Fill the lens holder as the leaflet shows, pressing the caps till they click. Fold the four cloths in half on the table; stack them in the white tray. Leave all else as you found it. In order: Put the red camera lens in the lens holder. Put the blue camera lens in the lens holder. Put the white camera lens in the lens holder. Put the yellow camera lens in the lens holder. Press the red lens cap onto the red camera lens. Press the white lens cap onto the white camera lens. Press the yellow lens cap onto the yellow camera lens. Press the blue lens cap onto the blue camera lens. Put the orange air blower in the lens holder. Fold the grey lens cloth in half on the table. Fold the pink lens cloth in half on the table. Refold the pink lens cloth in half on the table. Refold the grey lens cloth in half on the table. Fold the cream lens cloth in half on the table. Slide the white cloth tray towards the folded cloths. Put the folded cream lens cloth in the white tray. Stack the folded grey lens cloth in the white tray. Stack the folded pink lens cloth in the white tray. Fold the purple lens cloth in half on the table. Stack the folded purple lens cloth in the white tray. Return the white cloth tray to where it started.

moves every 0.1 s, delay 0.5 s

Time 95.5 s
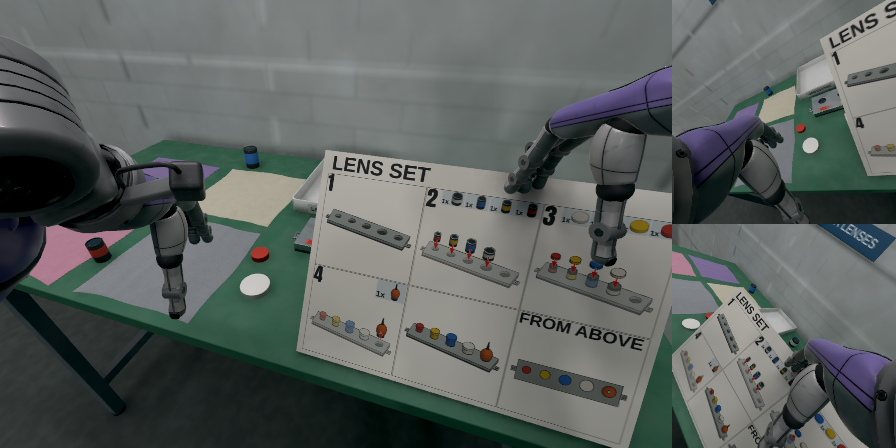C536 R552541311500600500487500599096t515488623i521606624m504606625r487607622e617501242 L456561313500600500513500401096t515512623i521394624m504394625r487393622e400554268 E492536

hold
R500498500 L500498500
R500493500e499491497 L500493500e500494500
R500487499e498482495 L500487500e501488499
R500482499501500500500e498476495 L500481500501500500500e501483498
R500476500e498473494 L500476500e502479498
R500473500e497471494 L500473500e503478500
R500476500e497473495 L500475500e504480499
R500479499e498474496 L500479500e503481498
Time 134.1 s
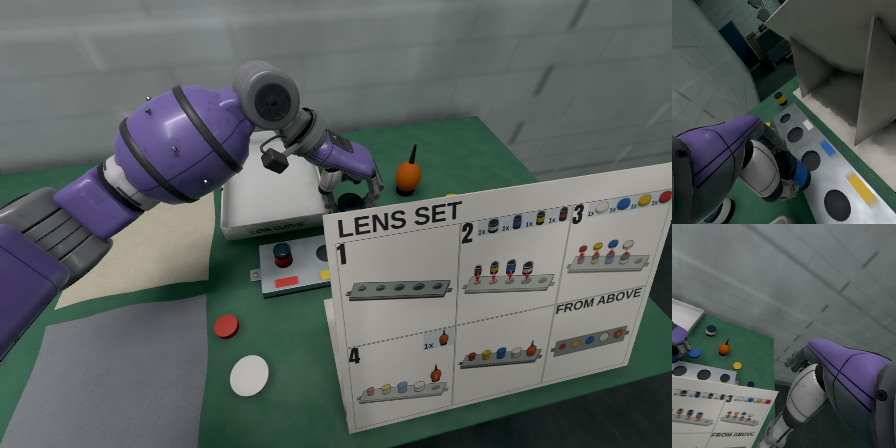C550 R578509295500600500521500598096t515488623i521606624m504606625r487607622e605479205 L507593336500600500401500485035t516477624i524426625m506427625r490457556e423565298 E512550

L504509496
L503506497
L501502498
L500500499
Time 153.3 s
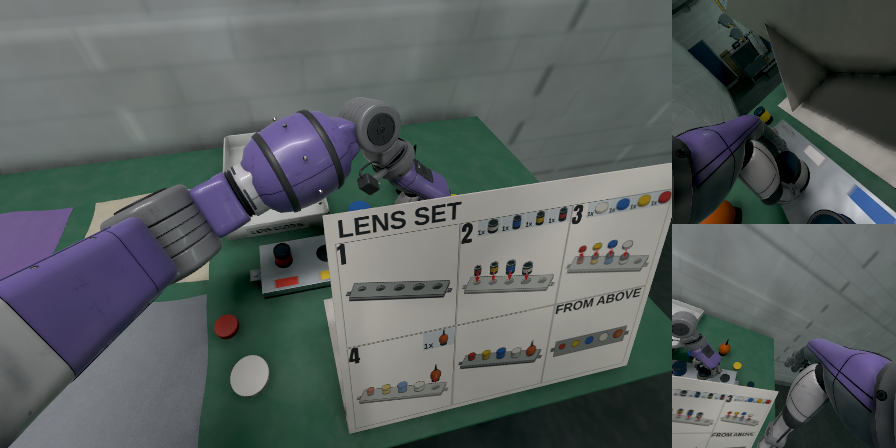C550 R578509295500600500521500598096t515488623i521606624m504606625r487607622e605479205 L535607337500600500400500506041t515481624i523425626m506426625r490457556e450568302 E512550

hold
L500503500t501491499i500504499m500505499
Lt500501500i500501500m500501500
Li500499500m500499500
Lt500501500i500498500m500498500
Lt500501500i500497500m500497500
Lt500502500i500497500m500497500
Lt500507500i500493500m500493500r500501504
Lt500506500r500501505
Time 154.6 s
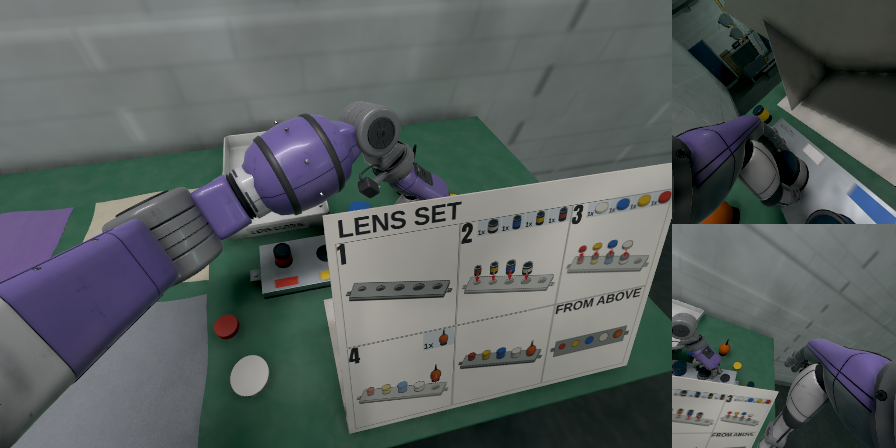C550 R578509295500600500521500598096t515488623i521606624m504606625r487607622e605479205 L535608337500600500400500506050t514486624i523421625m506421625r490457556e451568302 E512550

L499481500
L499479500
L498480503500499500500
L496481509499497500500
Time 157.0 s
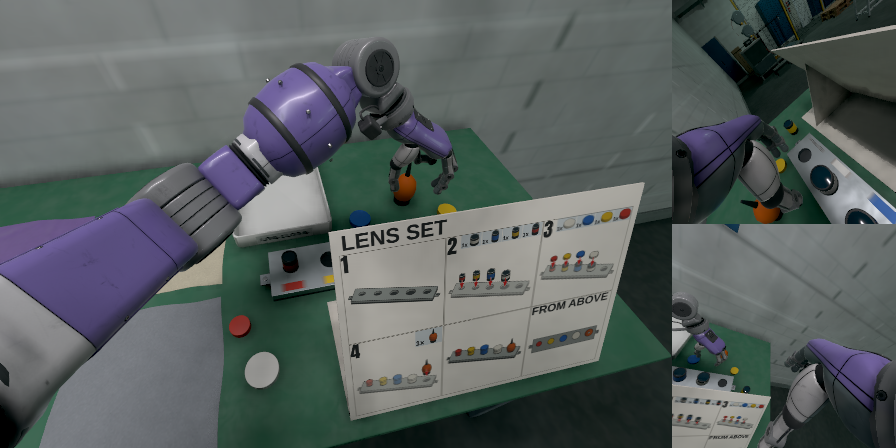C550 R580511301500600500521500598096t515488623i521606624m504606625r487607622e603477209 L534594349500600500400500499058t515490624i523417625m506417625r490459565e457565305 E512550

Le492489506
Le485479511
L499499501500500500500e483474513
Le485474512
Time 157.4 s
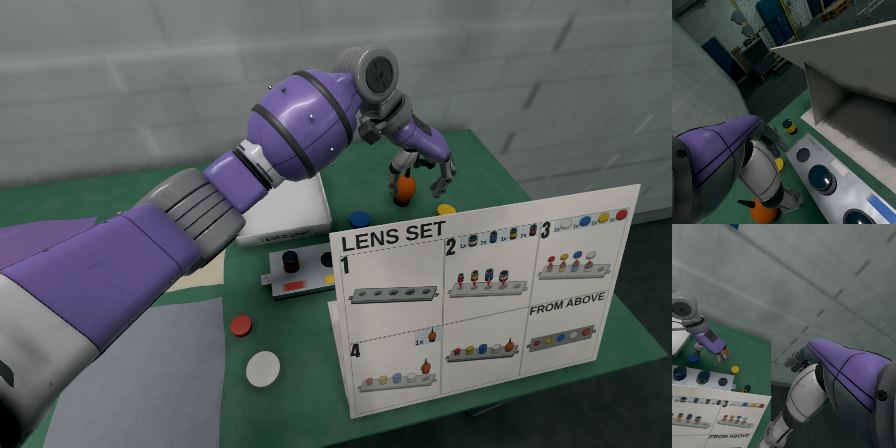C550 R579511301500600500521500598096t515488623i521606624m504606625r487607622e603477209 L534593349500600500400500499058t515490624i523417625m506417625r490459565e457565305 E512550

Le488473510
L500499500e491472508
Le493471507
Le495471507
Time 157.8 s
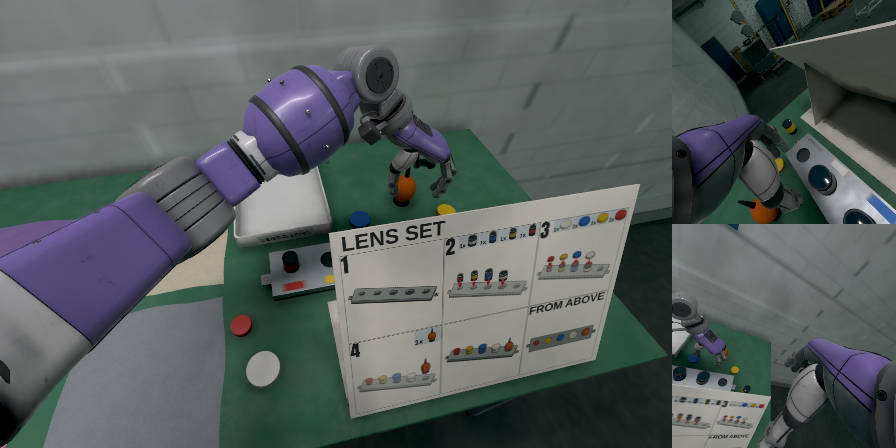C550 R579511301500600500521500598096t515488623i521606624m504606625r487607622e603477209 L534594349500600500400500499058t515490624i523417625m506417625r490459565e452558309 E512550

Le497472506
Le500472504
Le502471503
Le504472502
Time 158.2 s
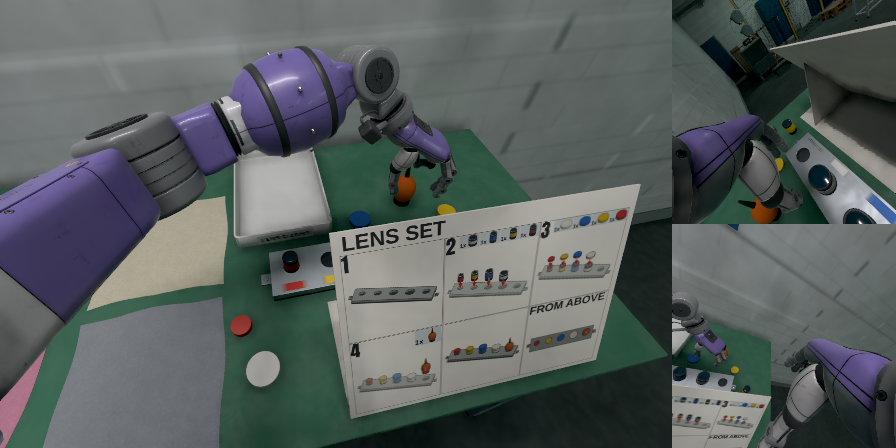C550 R579511301500600500521500598096t515488623i521606624m504606625r487607622e603477209 L534594349500600500400500499058t515490624i523417625m506417625r490459565e448546312 E512550

R500501500 Le506474501
Le508474500
Le509476499
Le509480499
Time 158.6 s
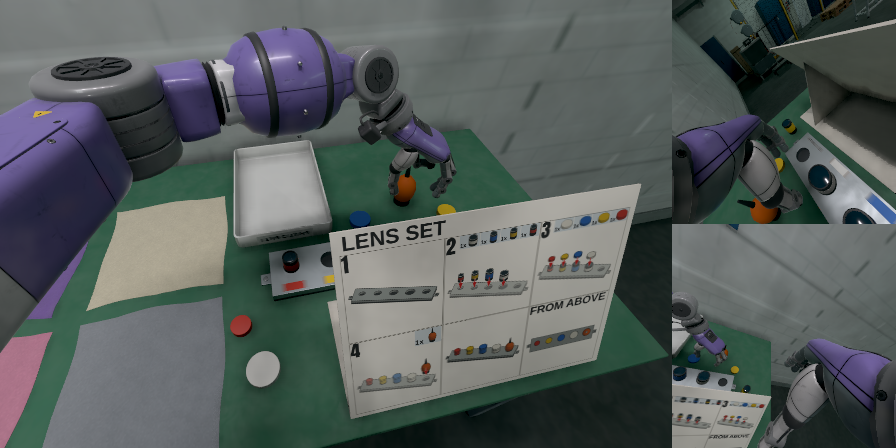C550 R579510301500600500521500598096t515488623i521606624m504606625r487607622e603477209 L534593349500600500400500499058t515490624i523417625m506417625r490459565e447533314 E512550

hold
hold
hold
hold
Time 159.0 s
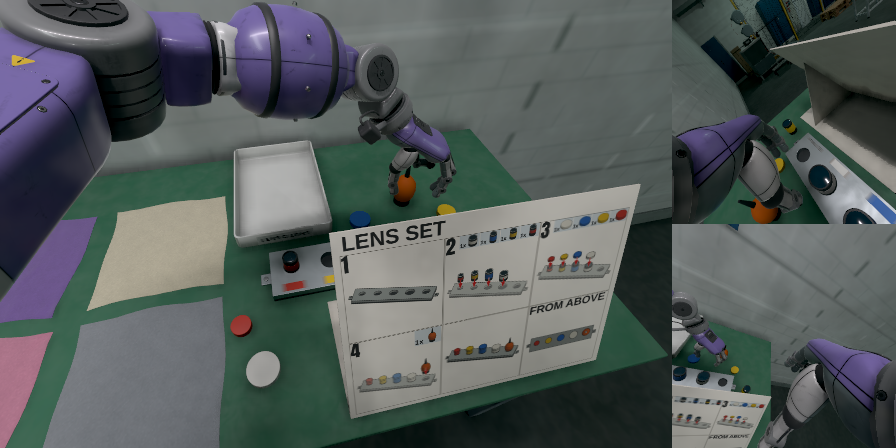C550 R579511301500600500521500598096t515488623i521606624m504606625r487607622e603477209 L534593349500600500400500499058t515490624i523417625m506417625r490459565e451523314 E512550

hold
B500499500
B502495500
B505489500
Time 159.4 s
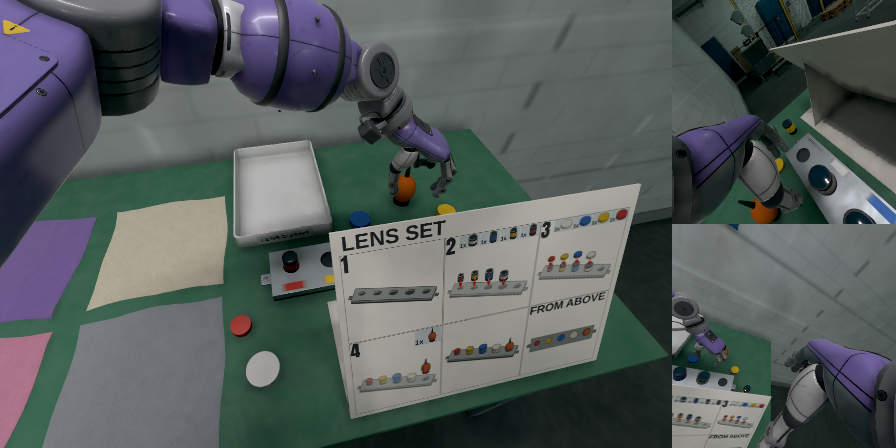C550 R579510301500600500521500598096t515488623i521606624m504606625r487607622e603477209 L534593349500600500400500499058t515490624i523417625m506417625r490459565e452520314 E512550

B508482500
B511477500
B513473500
B514469499
B515466499
B516465500
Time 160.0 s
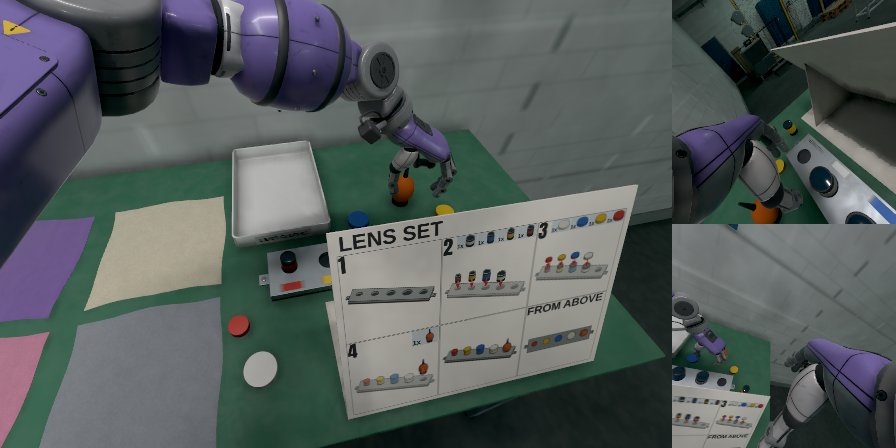C550 R579510301501600500521500598096t515488623i521606624m504606625r487607622e605477209 L534593349500600500400500499058t515490624i523417625m506417625r490459565e454520315 E512550

B517465500
B517465500
B516466499
B515467499
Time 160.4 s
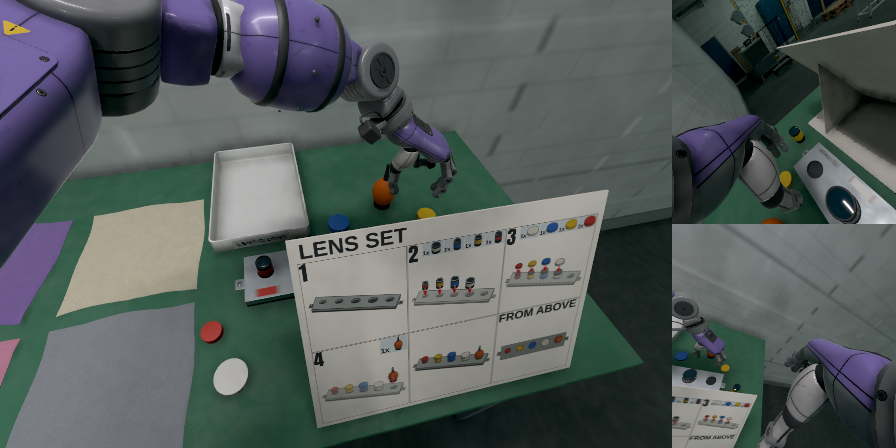C550 R579510301500600500521500598096t515488623i521606624m504606625r487607622e606477209 L534593349500600500400500499058t515490624i523417625m506417625r490459565e454520314 E512550

B513471499
B511476500
B509481500
B506487500
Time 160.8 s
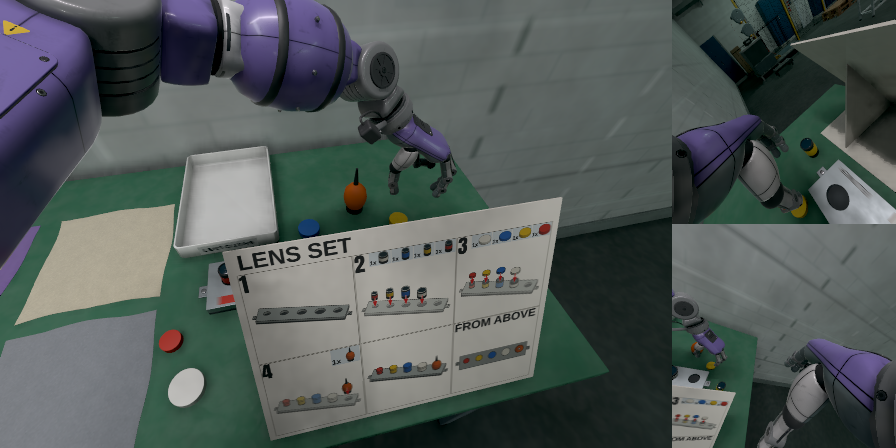C550 R579510301500600500521500598096t515488623i521606624m504606625r487607622e605477209 L534593349500600500400500499058t515490624i523417625m506417625r490459565e454520314 E512550

B503493500
hold
hold
hold
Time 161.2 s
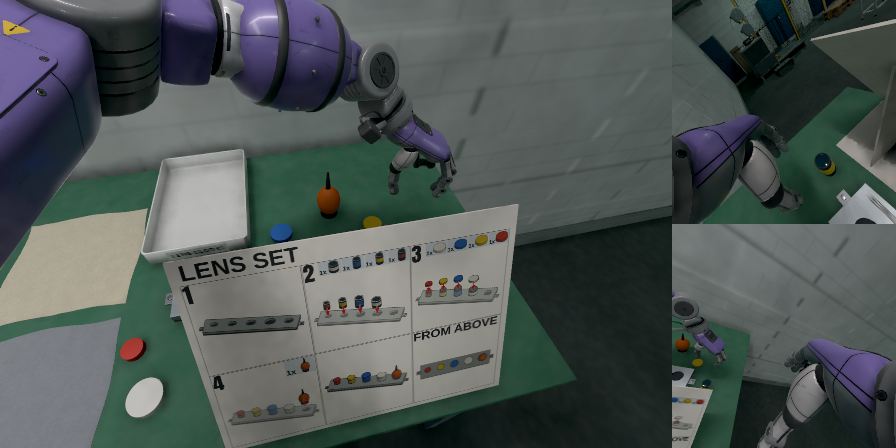C550 R579511301500600500521500598096t515488623i521606624m504606625r487607622e604477209 L534593349500600500400500499058t515490624i523417625m506417625r490459565e452520314 E512550

hold
hold
hold
hold
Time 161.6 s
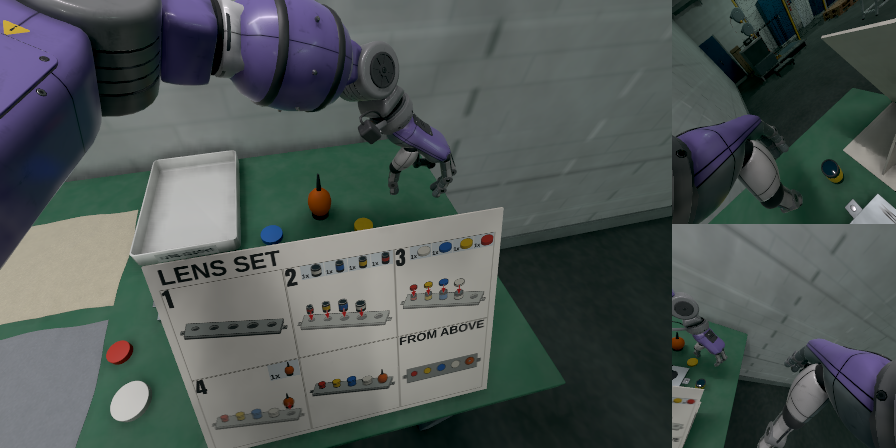C550 R579510301500600500521500598096t515488623i521606624m504606625r487607622e603477209 L534593349500600500400500499058t515490624i523417625m506417625r490459565e451520314 E512550

L502513493500502500500
L504527486500505500500
L506533484500506500500
L506530485500505500500
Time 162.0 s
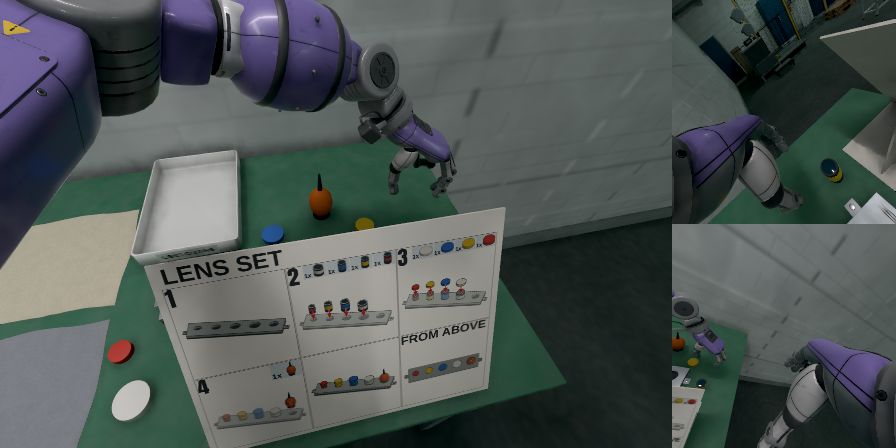C550 R579510301500600500521500598096t515488623i521606624m504606625r487607622e603477209 L534593349500600500400500499058t515490624i523417625m506417625r490459565e452520314 E512550

L504524486500503500500e505511500
L503518487500502500500e502505499
L502514488501502500500e503504500
L502513489e502504500
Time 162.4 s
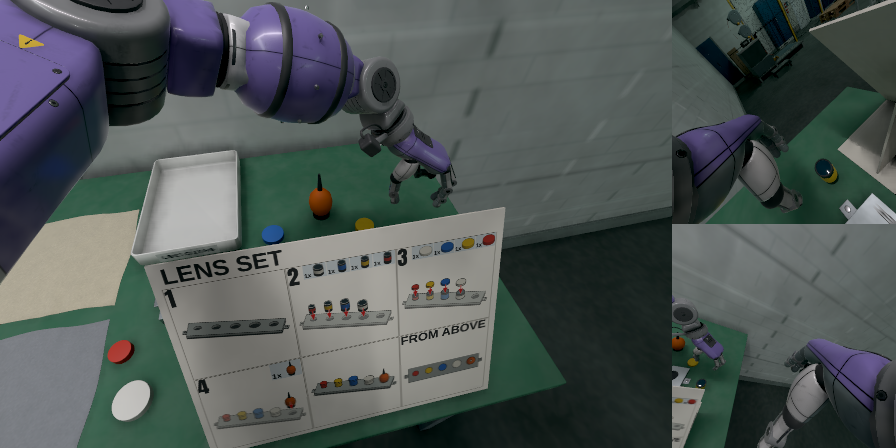C550 R579510301500600500521500598096t515488623i521606624m504606625r487607622e603477209 L535601345500600500400500503058t515490624i523417625m506417625r490459565e453526314 E512550

L501508493e501503500
L501504497e501502500
hold
hold
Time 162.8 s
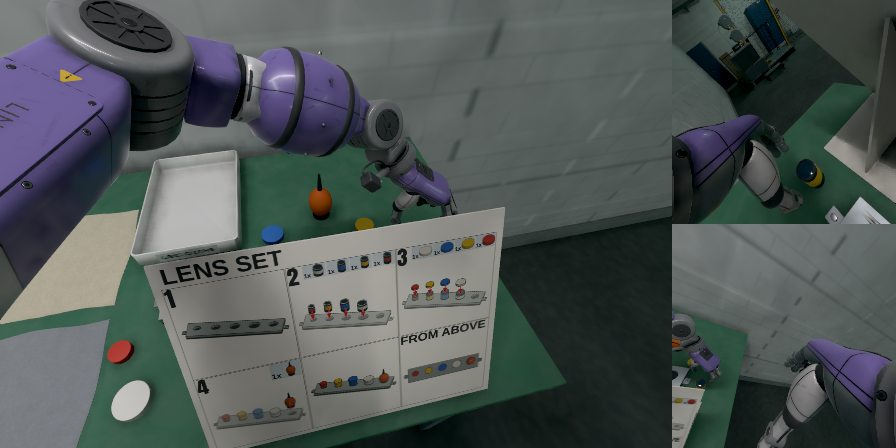C550 R579510301500600500521500598096t515488623i521606624m504606625r487607622e603477209 L537610339500600500400500508058t515490624i523417625m506417625r490459565e454529314 E512550

hold
L500505500
L500511499
L500515499
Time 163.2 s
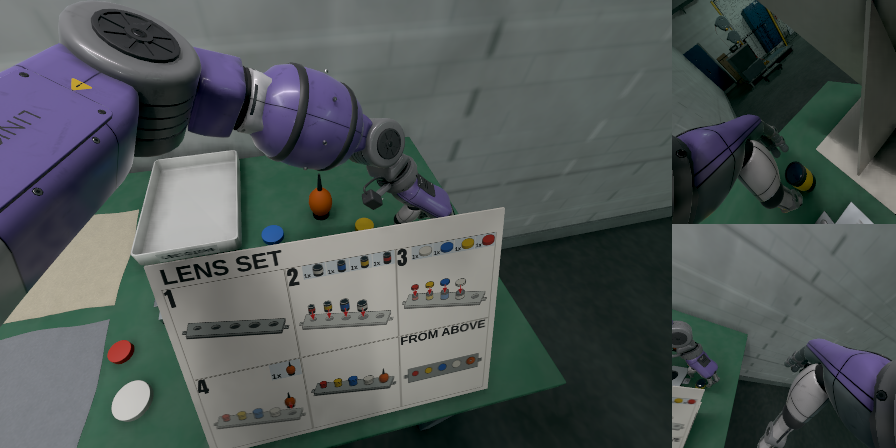C550 R579510301500600500521500598096t515488623i521606624m504606625r487607622e603477209 L538613337500600500400500509058t515490624i523417625m506417625r490459565e455530314 E512550

L501515500
L501514500
L500512499
L499508499
hold
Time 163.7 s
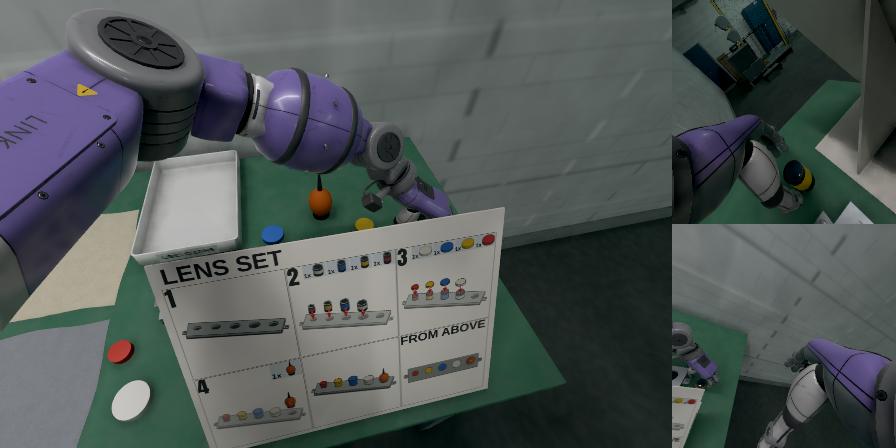C550 R579510301500600500521500598096t515488623i521606624m504606625r487607622e603477209 L538616336500600500400500509058t515490624i523417625m506417625r490459565e455533314 E512550

hold
hold
Lt500495500i500505500m500505500
hold
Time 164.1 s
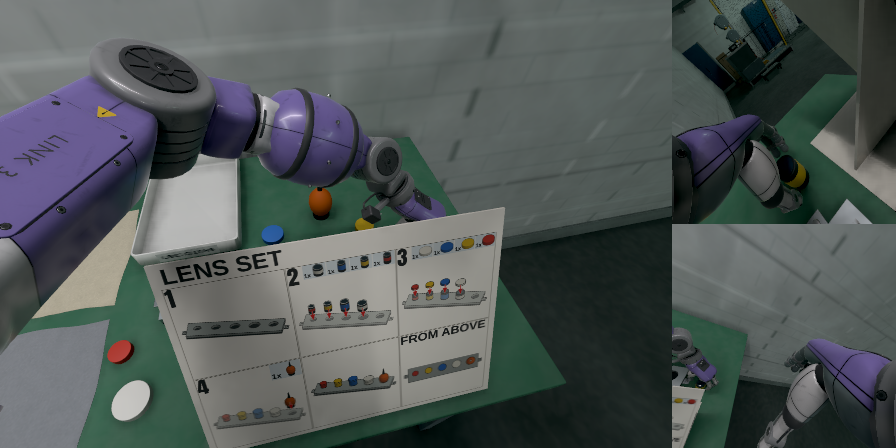C550 R579510301500600500521500598096t515488623i521606624m504606625r487607622e603477209 L538622336500600500400500509058t515490624i523417625m506417625r490459565e456537314 E512550

Lt500495500i500505500m500505500
Lt500496500i500505500m501505500
Lt500496500i500505500m501505500
Lt500496500i500505500m500505500
Lt500496500i500505500m500505500
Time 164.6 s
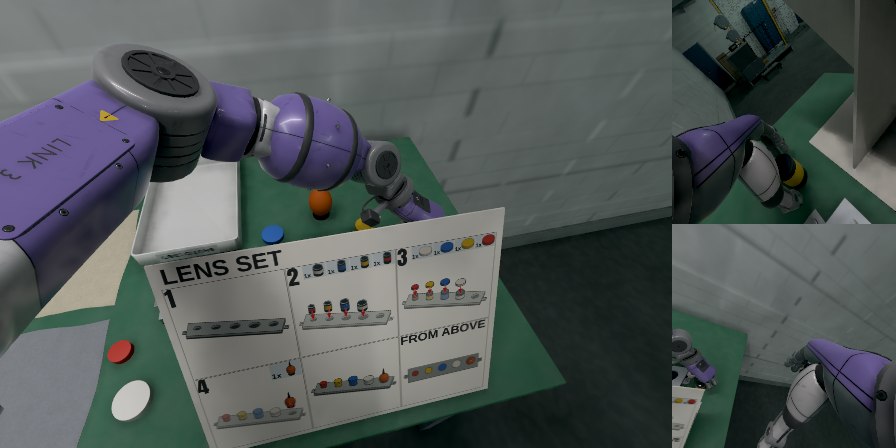C550 R579510301500600500521500598096t515488623i521606624m504606625r487607622e603477209 L538622336500600500400500509052t515487624i523420625m506420625r490459565e456537314 E512550

Lt500496500i500505500m500505500
Lt500496500i500505500m500505500
Lt500496500i500505500m500499500
L500500500t499495500i500505500
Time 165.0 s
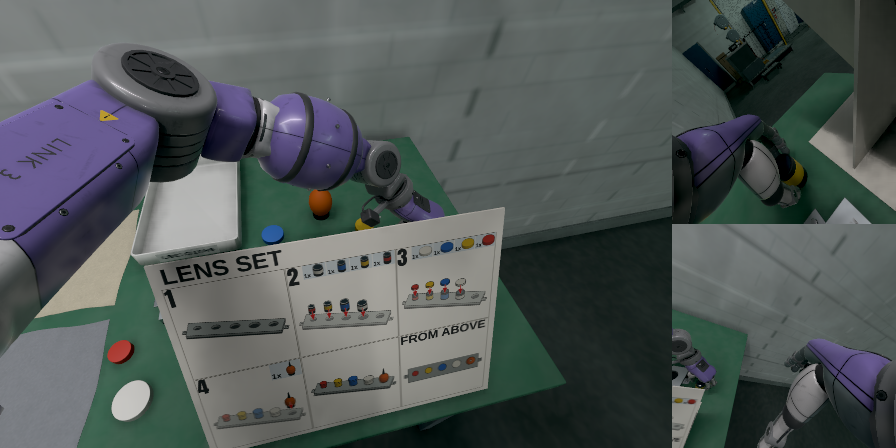C550 R579510301500600500521500598096t515488623i521606624m504606625r487607622e603477209 L538622336500600500400500509043t515483624i523425625m507426625r490459565e456537314 E512550

Lt500499500i500501500m500501500
Lt500494499i500503499m500505499
Lt502489497i499506498m500508498r500500497
Lt502485496i499509497m500508497
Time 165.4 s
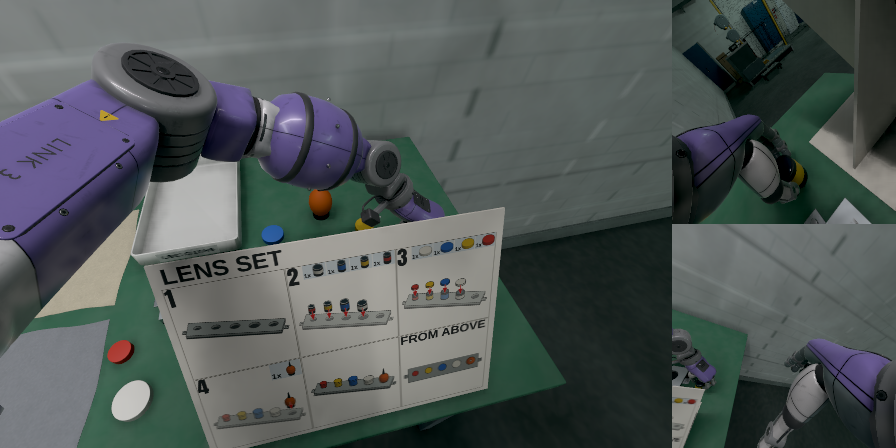C550 R579510301500600500521500598096t515488623i521606624m504606625r487607622e603477209 L538622336500600500400500509033t516479625i524431626m506431625r490459565e456537314 E512550

Lt501489497i499506498m500506498r500500497
Lt501488498i499507499m499506499r500500497
hold
Lr500500497
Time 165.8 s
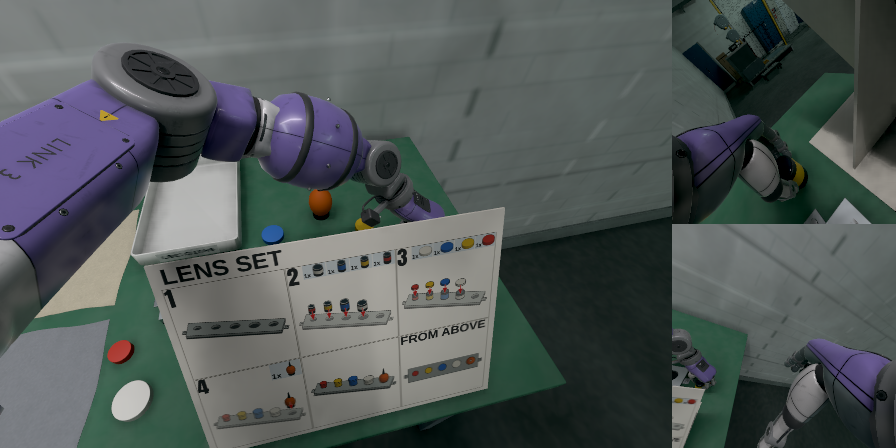C550 R579510301500600500521500598096t515488623i521606624m504606625r487607622e603477209 L538622336500600500400500509031t515477625i524432626m506431625r490459565e456537314 E512550

hold
Li499507498m500506498r500499497
L500498501
L499494502
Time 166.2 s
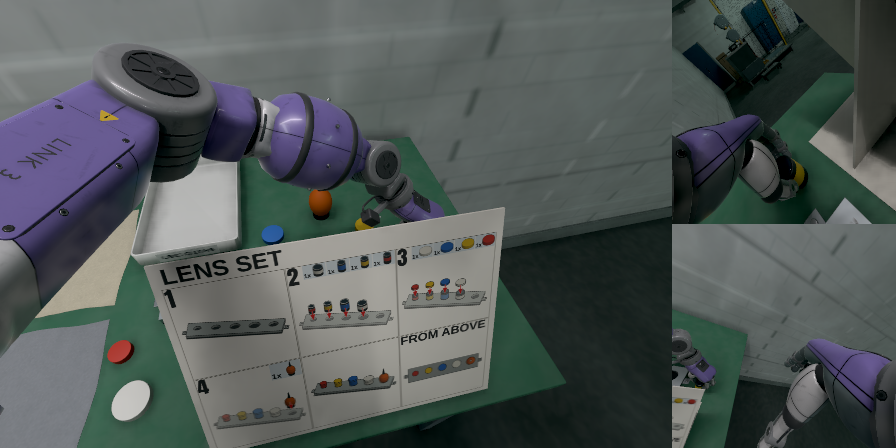C550 R579510301500600500521500598096t515488623i521606624m504606625r487607622e603477209 L538622336500600500400500509029t515476624i524432625m506432625r490459561e456537314 E512550

L499491502r500499498
L500490501
L500489501
L499488501t501486497i499507498m500506498r499499500
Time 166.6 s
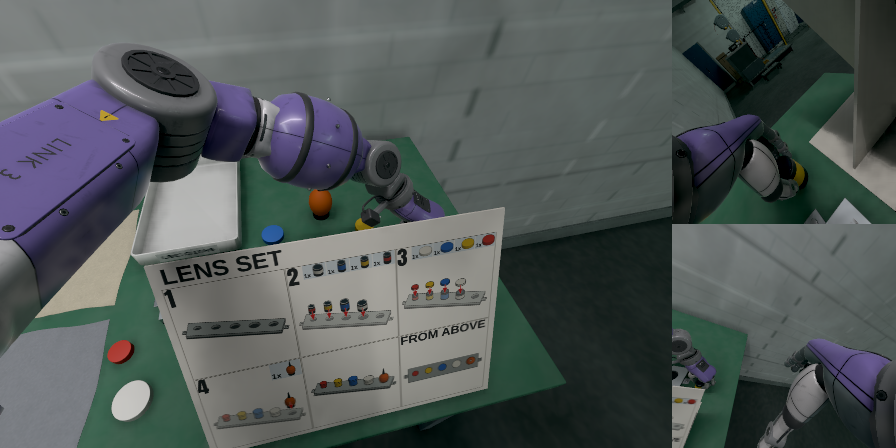C550 R579510301500600500521500598096t515488623i521606624m504606625r487607622e603477209 L538622336500600500400500509029t515476624i524433626m506432626r490459558e456537314 E512550

L495488503t502484496i499508498m500507497
L489485508499499500500t502482495i499509497m500508497
L485481512499498500500
L483481511500498500500
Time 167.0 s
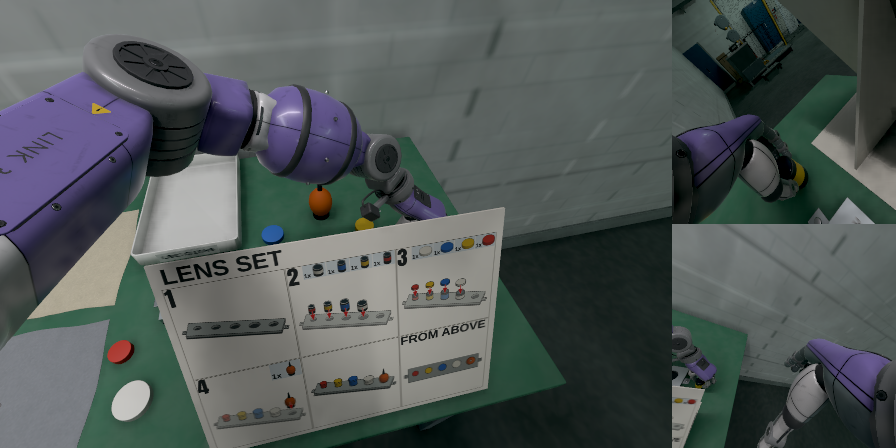C550 R579510301500600500521500598096t515488623i521606624m504606625r487607622e603477209 L537619337500600500400500509029t515477625i524433625m506432626r490458556e455534314 E512550

L483482511500497500500e485486500
L484482512500497500500e487487500
L481485509500498500500e484489499
L474489504500498500500
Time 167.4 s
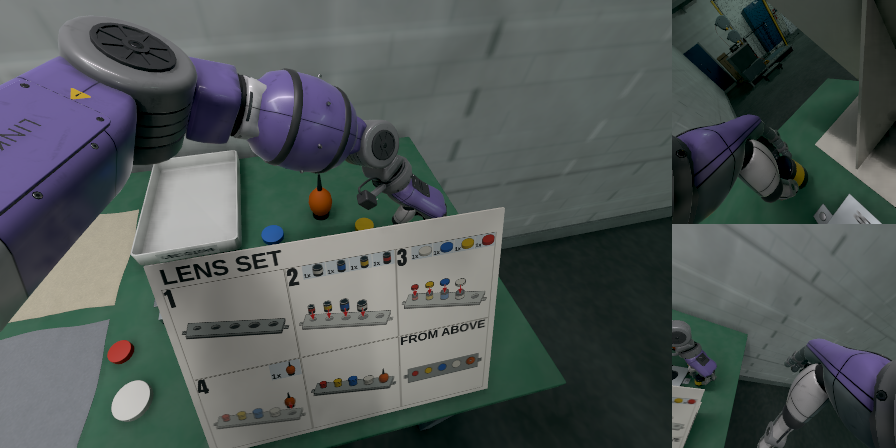C550 R579510301500600500521500598096t515488623i521606624m504606625r487607622e603477209 L534612339500600500400500508028t515476624i524433625m506432625r489457556e451531314 E512550

L469492500500498500500
L469494498500498500500
L471493498500498500500
L470493497499497500500e473490492
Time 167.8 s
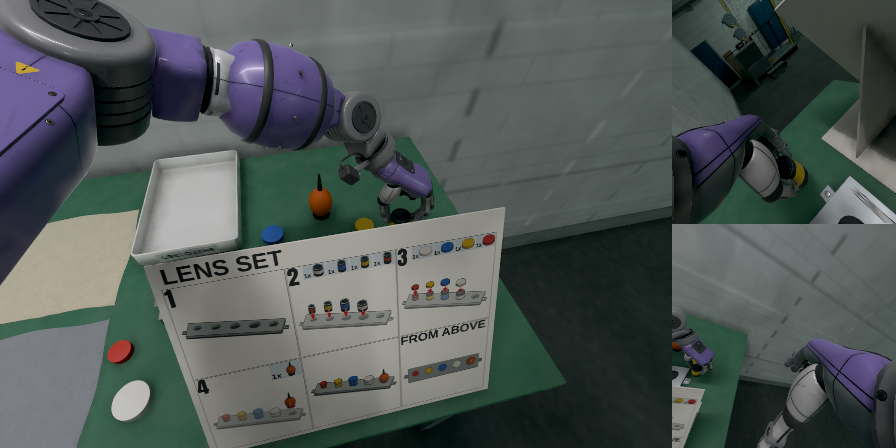C550 R579510301500600500521500598096t515488623i521606624m504606625r487607622e603477209 L527605344500600500400500504028t516476624i524433625m506432625r489457556e444525314 E512550

L464495495e470490490
L456497492500498501500
L452499489500498501500
L451499487499498500500
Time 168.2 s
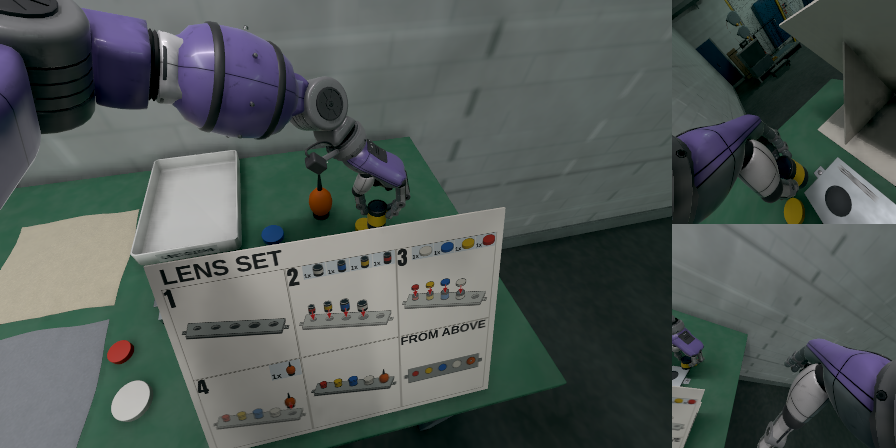C550 R579510301500600500521500598096t515488623i521606624m504606625r487607622e603477209 L515601344501600501400501501028t516476624i524433625m506432625r489457556e431522312 E512550

L450500486499498500500e454507473
L451500488500497500500
L451500488
L452500487499498501500e463511466
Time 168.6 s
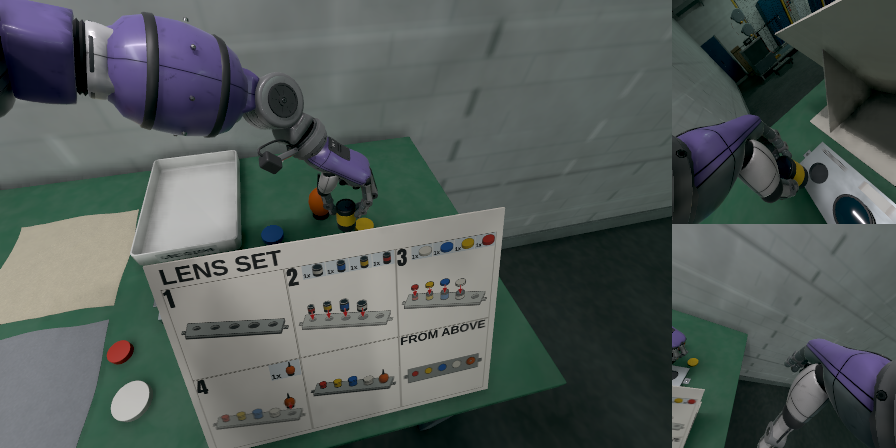C550 R579510301500600500521500598096t515488623i521606624m504606625r487607622e603477209 L498599341500600501400500497028t516476624i524433625m506432625r489457556e416519306 E512550

L452501487499498501500e467511465
L450502487499498500500e470508463
L458503487500498500500
L470506488500498501500
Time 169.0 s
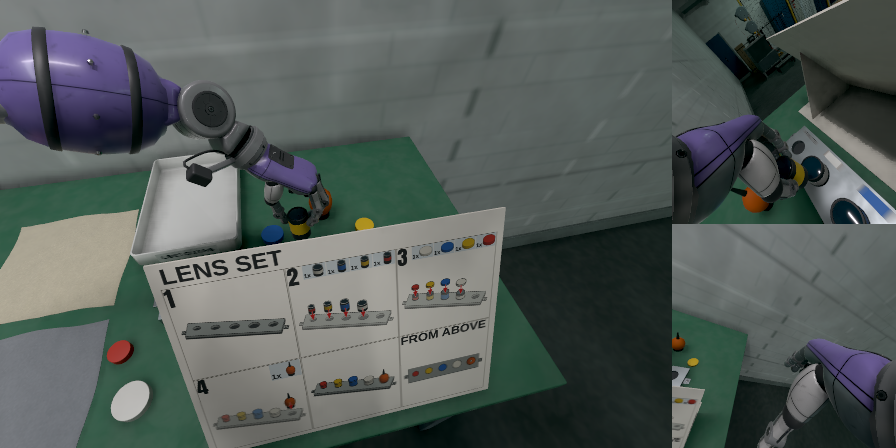C550 R579510301500600500521500598096t515488623i521606624m504606625r487607622e603477209 L477599336501600501400501493028t516476624i524433625m506432625r489457556e397522293 E512550

L480509488499498501500
L483510488499497500500
L487511491
L494513494
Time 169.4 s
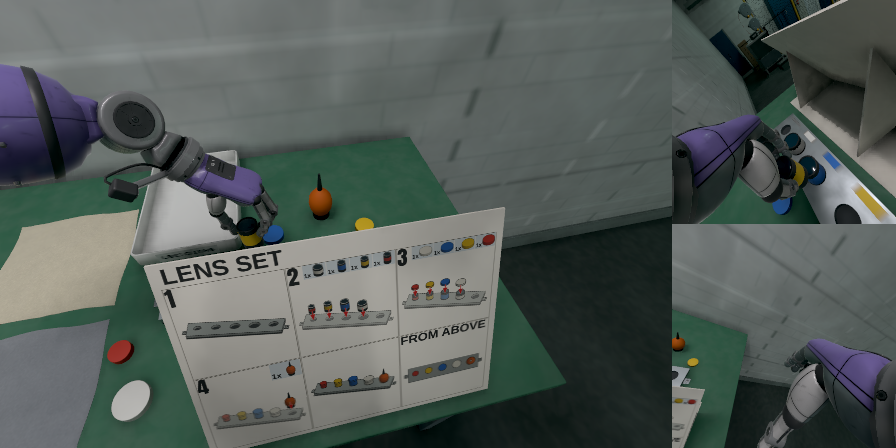C550 R579510301500600500521500598096t515488623i521606624m504606625r487607622e604477209 L454600330501600500401501490028t516476624i524433625m506432625r489457556e384526278 E512550

L500515495
L502515496
L501514496
L500511498
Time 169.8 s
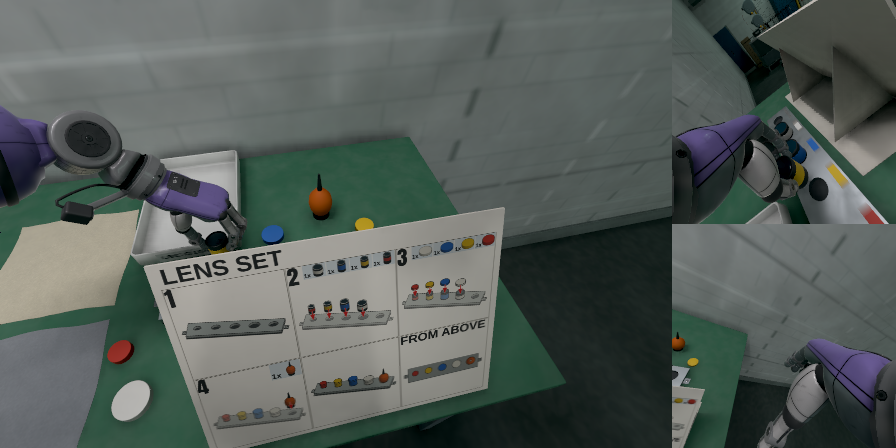C550 R579511301500600500521500598096t515488623i521606624m504606625r487607622e603477209 L446604325500600500401500486028t516476624i524433625m506432625r489457556e380529271 E512550

L500509499
L501510500
L501508501
hold
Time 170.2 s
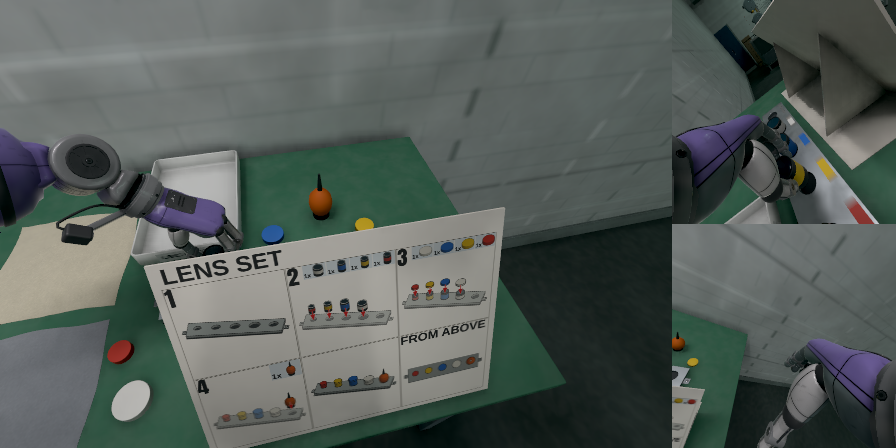C550 R579510301500600500521500598096t515488623i521606624m504606625r487607622e603477209 L446610323500600500401500487028t516476624i524433625m506432625r489457556e380530272 E512550

L500500500
hold
hold
hold
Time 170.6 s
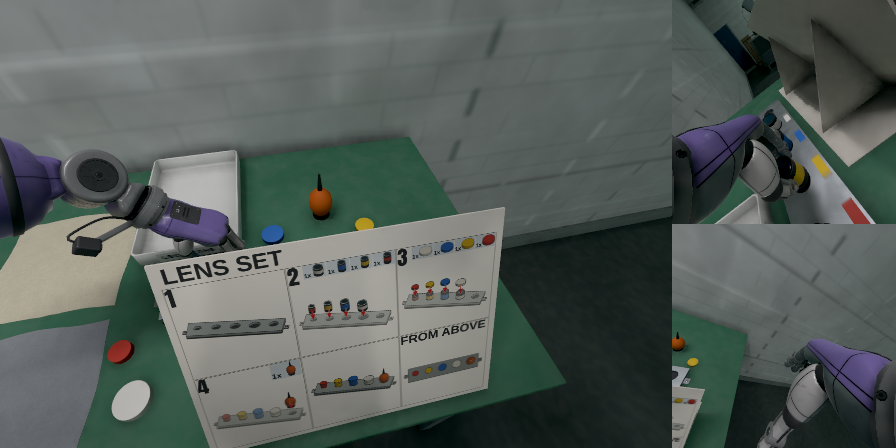C550 R579510301500600500521500598096t515488623i521606624m504606625r487607622e603477209 L446615323500600500401500487028t516476624i524433625m506432625r489457556e381531273 E512550

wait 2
L500501500
L500503501
hold
L500502501
L500503501
L500504501
L500504501
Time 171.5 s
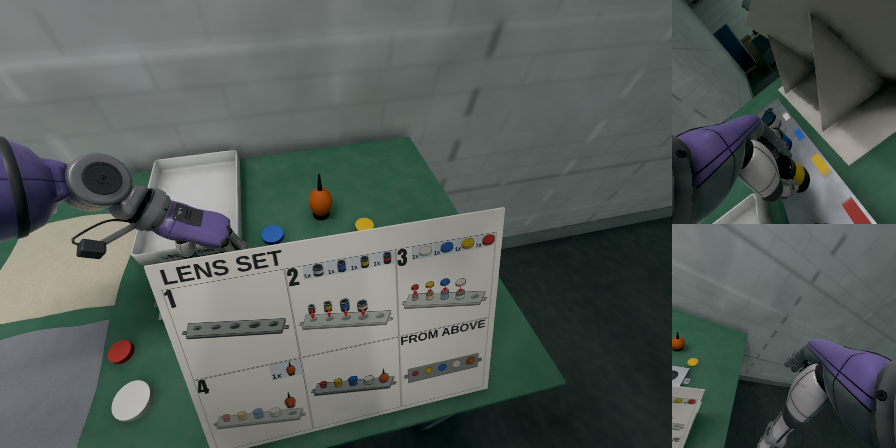C550 R579510301500600500521500598096t515488623i521606624m504606625r487607622e603477209 L446616323500600500401500486028t516476624i524433625m506432625r489457556e381531274 E512550

L500505500
L500505500
L500505500
L500504500
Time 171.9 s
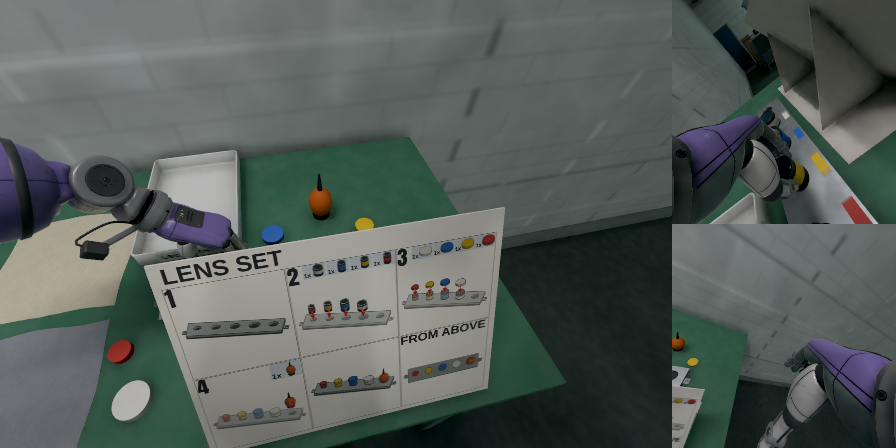C550 R579510301500600500521500598096t515488623i521606624m504606625r487607622e603477209 L446617323500600500401500486028t516476624i524433625m506432625r489457556e382531275 E512550

L500504501
hold
L500501500
hold
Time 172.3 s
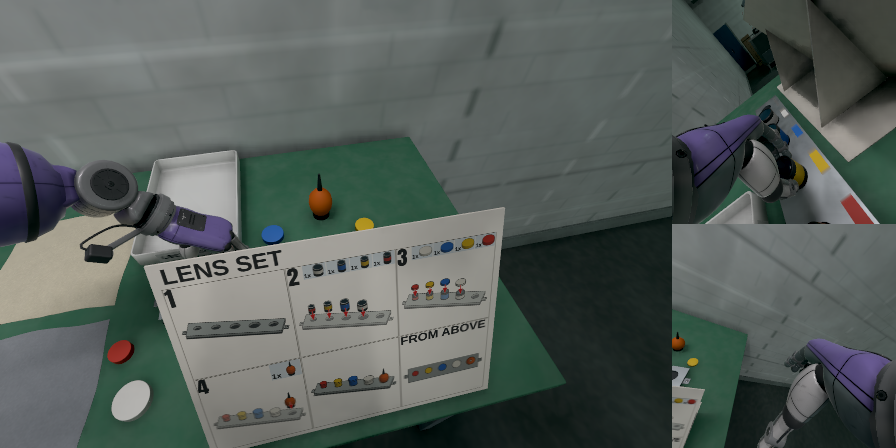C550 R579510301500600500521500598096t515488623i521606624m504606625r487607622e603477209 L446619323500600500401500487028t516476624i524433625m506432625r489457556e382532275 E512550

hold
hold
Lt500491498i499505499m500504498
Lt500501500i500501500m500501500
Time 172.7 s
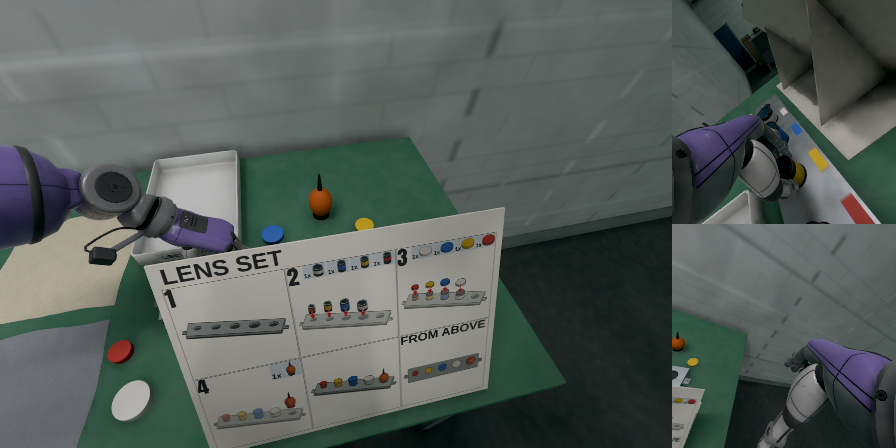C550 R579510301500600500521500598096t515488623i521606624m504606625r487607622e603477209 L446620324500600500401500486028t516476624i524433625m506432625r489457556e383532276 E512550

Li500499500m500499500
Lt500501500i500498500m500498500
Lt500501500i500497500m500497500
Lt500502500i500497500m500497500
Lt500507500i500493500m500492500r500502504
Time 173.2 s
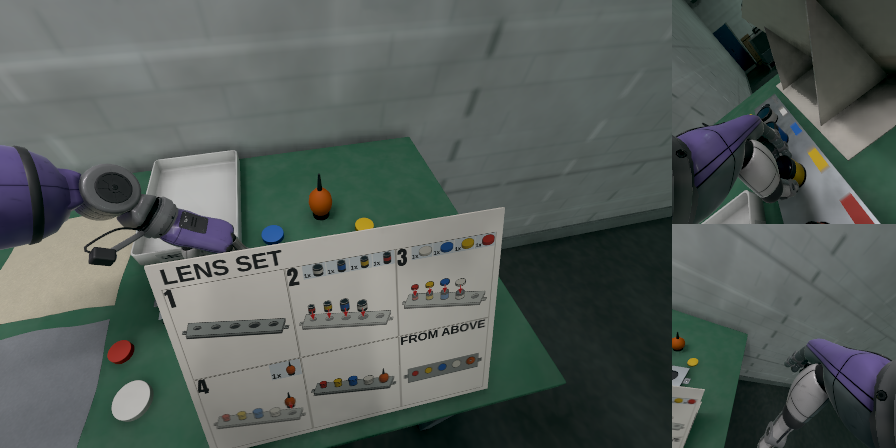C550 R579511301500600500521500598096t515488623i521606624m504606625r487607622e603477209 L446620324500600500401500486030t516478624i524432625m506432625r489457556e383532276 E512550

Lt500506500i500493500r500501505
Lm500495500r501501505
Lr501501505
Lr500501504
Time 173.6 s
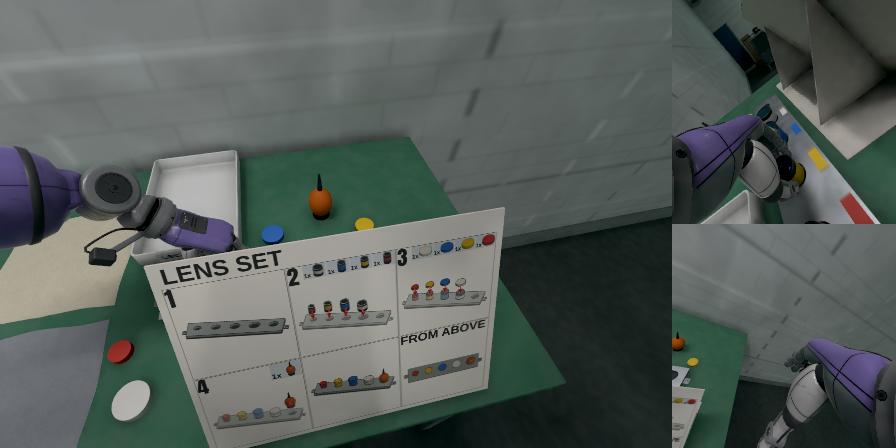C550 R579510301500600500521500598096t515488623i521606624m504606625r487607622e603477209 L446621324500600500401500486035t516479624i524429625m506428625r489457556e383532276 E512550

Lr500501504
L500496500t499500500
L500489500
L500484500
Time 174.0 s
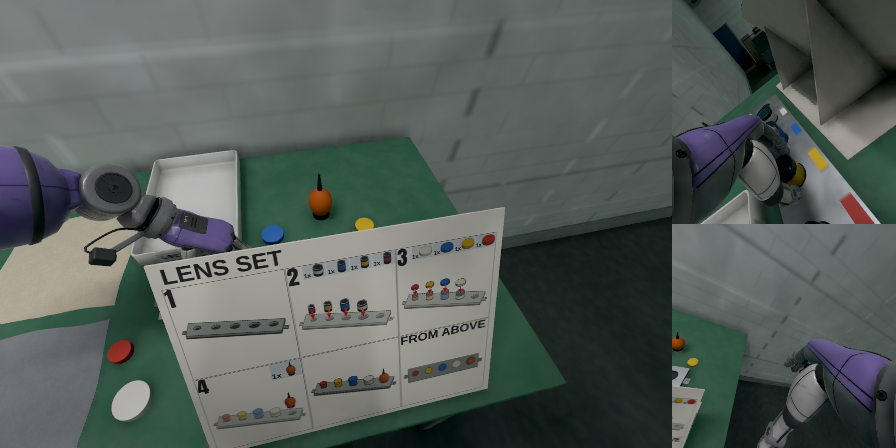C550 R579510301500600500521500598096t515488623i521606624m504606625r487607622e603477209 L446621324500600500401500486047t516484624i524423625m506422625r490458562e383532276 E512550

L501483499
L501483499
L500483500
L500487500
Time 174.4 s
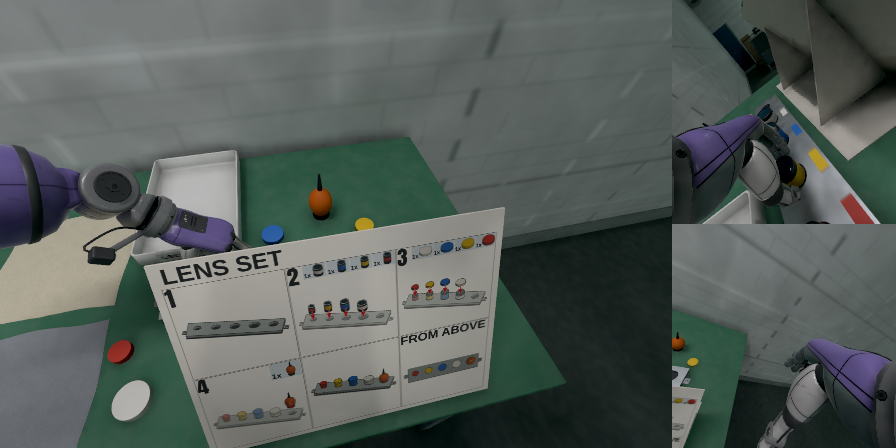C550 R579510301500600500521500598096t515488623i521606624m504606625r487607622e603477209 L446618324500600500401500487047t515485624i524422625m506422625r490459566e382532275 E512550

L500493500
hold
hold
hold
